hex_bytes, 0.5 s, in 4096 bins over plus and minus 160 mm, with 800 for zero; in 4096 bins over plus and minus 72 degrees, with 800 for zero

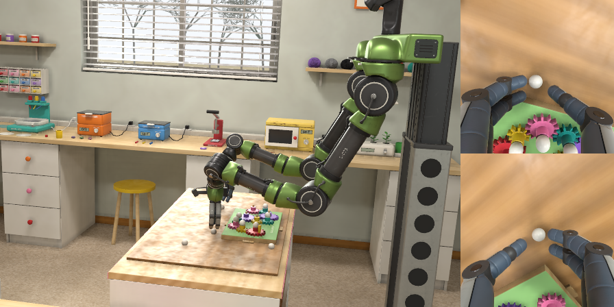R -7 622 2114, 0 100 -1, 64 1 77, 28, tips 0 -23 146, 12 22 146, -12 22 147. L -31 624 1817, 0 100 0, -8 0 100, 28, tips 0 23 145, 12 -22 146, -12 -22 146. Base. Camera 1434, 1 20 98, 100 -4 0

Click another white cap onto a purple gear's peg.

800800800800800800C7C8008008008008008008008008007FF8028DE800800800C8F800800800800800800800800800800800800
